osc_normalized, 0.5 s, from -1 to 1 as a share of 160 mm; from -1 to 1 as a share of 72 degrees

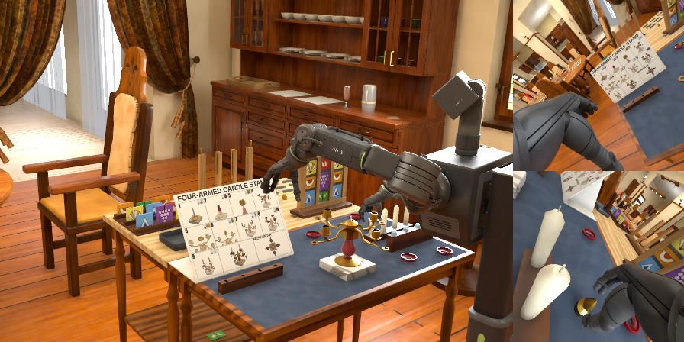R 582 -368 49, 0 0 -100, 79 61 0, 41, tips 13 12 104, 20 66 105, 6 66 106, -8 34 56, -18 33 50. L 341 454 405, 0 0 -100, -100 0 0, 81, tips 13 10 103, 18 -89 104, 3 -90 105, -11 -90 102, -24 -88 86. Base. Camera -666 1611 918, 67 -69 -28, -71 -70 3

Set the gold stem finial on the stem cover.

[0.000, -0.004, -0.072, 0.003, 0.002, 0.003, 0.25, -0.003, 0.004, 0.000, 0.000, 0.003, -0.003, -0.004, -0.004, -0.001, 0.000, -0.001, -0.001, -0.004, -0.002, 0.004, 0.000, 0.000, 0.000, 0.000, 0.000, 0.000, -1.00, 0.000, 0.000, 0.000, 0.000, 0.000, 0.000, 0.000, 0.000, 0.000, 0.000, 0.000, 0.000, 0.000, 0.000, 0.000, 0.000, 0.000, 0.000]
